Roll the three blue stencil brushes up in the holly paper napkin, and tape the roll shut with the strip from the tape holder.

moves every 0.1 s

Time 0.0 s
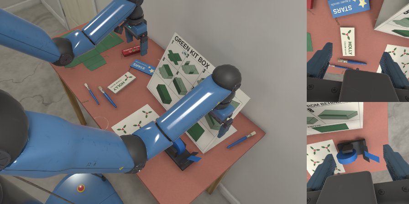C554 R551677354500600500561500420094e487644313 L486677451500600500561500421094e424641405

hold
L499499500500501500500
R502499499501500500497 L498499499501502500500
R504499498 L496499498502504500500
R505498498501500499497 L495499497502506500495
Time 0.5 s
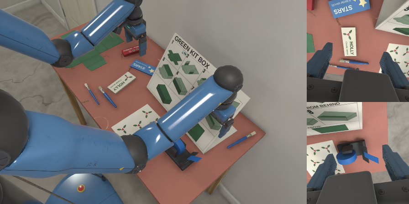C554 R552677354500600501561501420091e488644313 L485677450500600501558501418094e424642404

R506498498502500499500 L494499496502508500500
R508498497502500499496 L492499496503509499492
R510498497502501499500 L491498495503511499500
R512497497503501498496 L490498494504513500500
R512496497504500498500 L489498494504513500491
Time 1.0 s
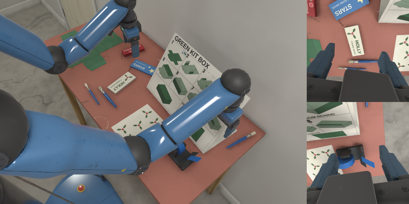C554 R558676353503600506560503420080e490643312 L480676448502600508538506408083e419645400

R512496496503500499496 L489497493504514500493
R512497495503500498500 L489497493504514500500
R512497495504500498496 L488498494504514499496
R512497496503501499500 L488498494505514499500
R513496496503501498495 L488498494505514500497
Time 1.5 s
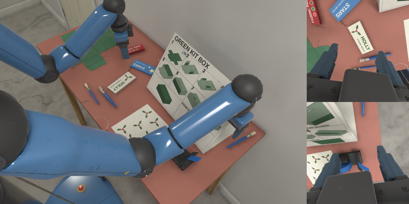C554 R565674350505599512559507420067e493642310 L473675444507599515512514402072e411650394

R512496496504500498500 L489498493504515500500
R512497497504500499496 L489497494504515499496
R512497496503501498500 L489497494505514499500
R512497496503501498496 L489498494505514500497
R512497496503500498500 L489499493504514500500
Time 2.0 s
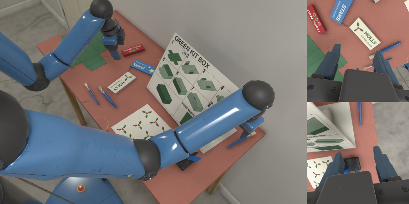C554 R571673348508598518559510420059e496641308 L468674441512597521487522403065e403654388

R512496496503500498496 L489499493504514499496
R512496496503500499500 L489498493504514499500
R512496496504500499495 L488497493505514500497
R513497496504501498500 L489498493505514500500
R513496497503501498496 L490498493504514500496
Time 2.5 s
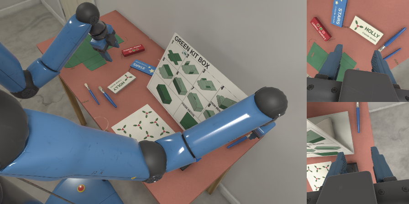C554 R579671346512596525559514420046e500639306 L461672437520595525459531414054e394656382

R513496497503500498500 L490498493504515499500
R513497497503500498496 L490498493504515499497
R513497497503501499500 L489498493504514500500
R512497496503501499497 L489498493505513499500
R511497496503500498500 L490498493504512499500
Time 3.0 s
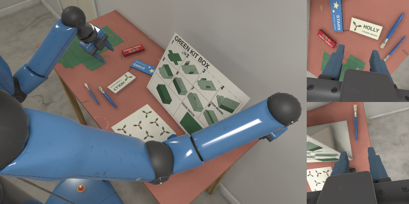C554 R586669344514594530559517421039e504636304 L456671433529592526438538431051e385657375

R510497497503500498500 L492498494503511500496
R508497497503500499500 L494498495503510500500
R506498498502500499497 L494499496503508500500
R505498499501500499507 L495499497502506500500
R504498499 L497499498501504499500
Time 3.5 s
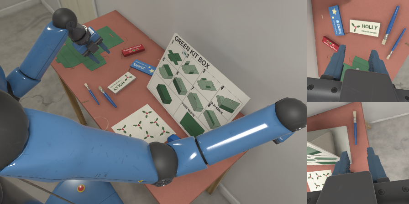C554 R590668343516593534559518422036e506635303 L452670430533591526429542444047e380657371

R502499499501500500500 L498500499
L499500500500501500503
hold
hold
hold
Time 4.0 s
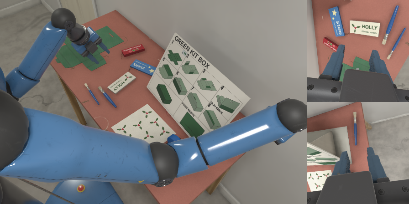C554 R590668343516592535559519422036e506634303 L452671430534591525428542445050e379657371

L499500500500500500496
hold
hold
hold
hold
R500503500e500504500 L500503500e500504500
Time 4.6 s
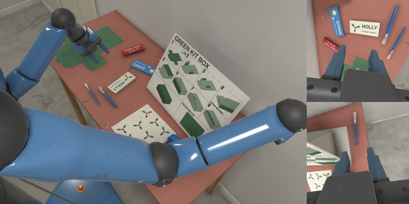C554 R590668343516592535559519422036e506634303 L452671430534591525428542445046e379657370

R500509500e500509500 L500509500e500509500
R500515500e500515500 L500515499e500515500
R500520500e500519500 L500520500e500519500
R500524500e499522500 L500524500e498521499
R500525500e499522500 L500525500e498521498
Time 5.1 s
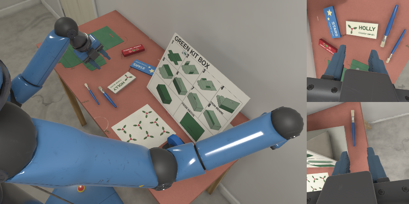C554 R590678343516592535559519422036e506643303 L452680430534591525428542445046e379666370

R500522500e499521500 L500522500e499520499
R500519500e500520500 L500519500e500520500
R500519500e500520500 L500519500e500520500
R500519500e500520500 L500520500e500520500
R500520500e500520500 L500520500e500520500
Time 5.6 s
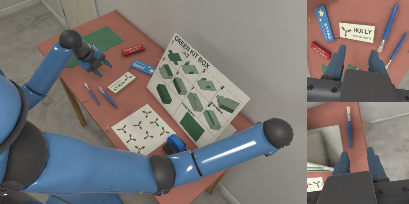C554 R590689343516592535559519422036e506655303 L452691430534591525428542445046e379677370

R500520500e500520500 L499520500e500520500
R499520499e500521500 L499519500e500520500
R499519499e500520500 L500519499e500520500
R500519500e500520500 L500519499e500520500
R500518500e500520501 L500519500e500520500
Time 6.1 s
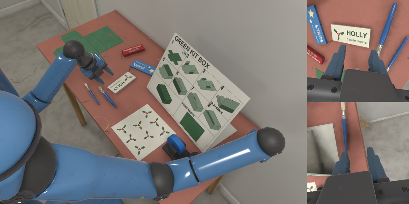C554 R590701343516592535559519422036e506666303 L452703430534591525428542445046e378688370

R500518500e500520500 L500519500e501520501
R500519500e500520500 L500519500e501520501
R500517500e501520501 L500516500e502520501
R500512500e501517501 L500511500e503518502
R500505500 L500506500
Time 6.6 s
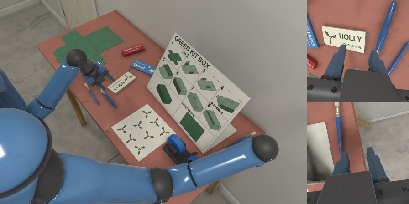C554 R590710343516592535559519422036e506677303 L452713430534591525428542445046e379700370

hold
L499500500
hold
hold
R501500504499501500500
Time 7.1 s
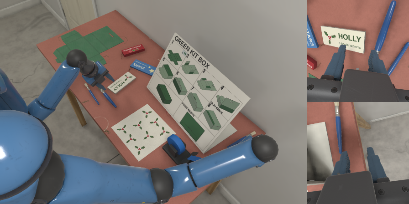C554 R590711343516592535559519422036e506677303 L452713430534591525428542445046e379700370

R502500508499501501503
R503501513498501501500
R504501516498502501497
R505501519498503501500
R505503520497503501496
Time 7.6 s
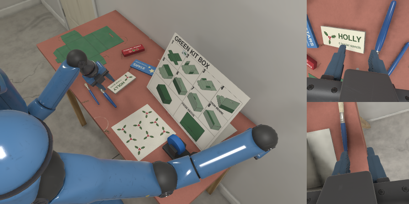C554 R592711350515594531556518419036e509673308 L452713430534591525428542445046e379700370

R506504519497502501506
R506505518498501501505
R505506517499501501500
R505507515499501500500
R506508513499501500500
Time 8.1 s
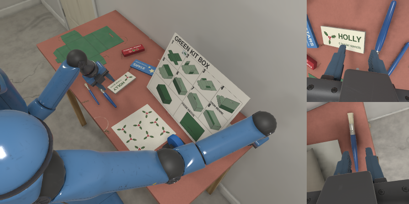C554 R595714360514595527554516417030e513666314 L452713430534591525428542445046e379700370

R505510512
R505513512
R505516511
R503517507
R501515504
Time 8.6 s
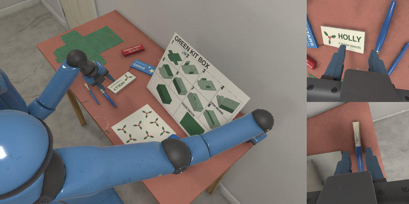C554 R598723366514595526553515417030e517658318 L452713430534591525428542445046e379700370

R500511502
R500507501
R500504500
hold
hold
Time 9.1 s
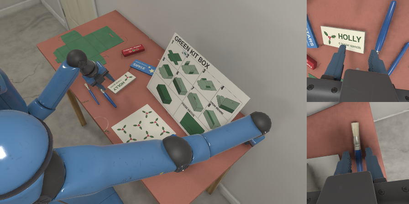C554 R598726367514595526553515417030e518657319 L452713430534591525428542445046e379700370

R500501500500500500496
hold
R499501500
R499501500
R500501499500500500496
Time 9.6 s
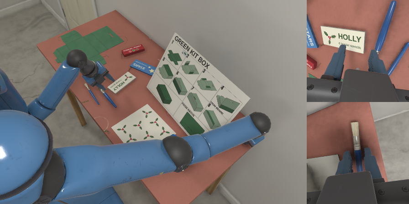C554 R598727367514595526553515417022e518657319 L452713430534591525428542445046e379700370

hold
R500500500500500500496
hold
R500500500500500500496
hold
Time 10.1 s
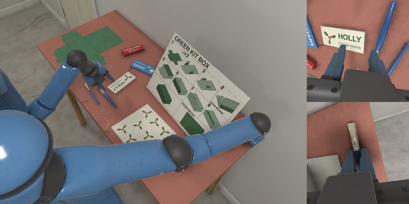C554 R598727367514595526553515417014e518657319 L452713430534591525428542445046e379700370

R500500500500500500496
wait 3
R500500500500500500497
R500500500500500500497
R500500500500500500497
R499500500500500500497
R499500500500500500497
